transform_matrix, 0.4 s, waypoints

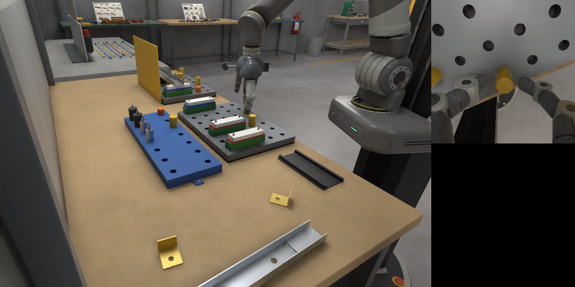R 433 -176 930, -1 -3 -100, -12 -99 3, 39, tips 0 -32 175, 30 120 161, 0 30 178, -30 121 161. Base. Camera 677 758 1282, -12 -87 -48, -99 12 3
matrix: 0.993 -0.115 -0.010 0.433 -0.116 -0.993 -0.027 -0.176 -0.007 0.028 -1.000 0.930; gripper: 0.039; thumb: 0.000 -0.032 0.175; index: 0.030 0.120 0.161; middle: 0.000 0.030 0.178; ring: -0.030 0.121 0.161
base: 0.000 0.000 0.000

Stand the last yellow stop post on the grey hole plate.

matrix: 1.000 -0.009 -0.005 0.492 -0.009 -1.000 -0.030 -0.152 -0.005 0.030 -1.000 0.963; index: 0.030 0.124 0.157; ring: -0.030 0.124 0.157
